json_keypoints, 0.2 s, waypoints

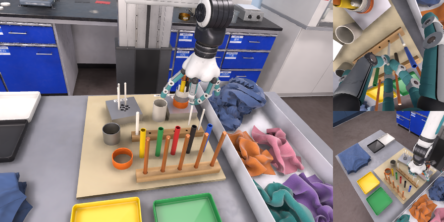R 502 78 170, 0 0 -100, 100 0 0, 1, tips 0 -9 146, 90 -30 145, 5 6 146, -5 7 147, -89 -29 145. Camera 995 -156 548, -74 23 -63, 21 97 11
{"arm": {"points": [501.9, 78.4, 289.8, 491.9, 78.2, 169.7, 513.1, 78.3, 169.8], "thumb": [0.0, -9.0, 145.9], "index": [90.4, -29.7, 144.7], "middle": [5.2, 6.3, 146.3], "ring": [-5.3, 6.8, 146.6], "little": [-89.5, -29.4, 144.7]}}

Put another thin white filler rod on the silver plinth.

{"arm": {"points": [497.5, 52.6, 303.6, 487.9, 52.3, 183.6, 507.9, 52.3, 183.6], "thumb": [0.0, 2.4, 139.2], "index": [90.5, -29.8, 144.7], "middle": [-1.1, -3.4, 139.4], "ring": [0.8, -3.0, 139.7], "little": [-89.4, -29.6, 144.6]}}
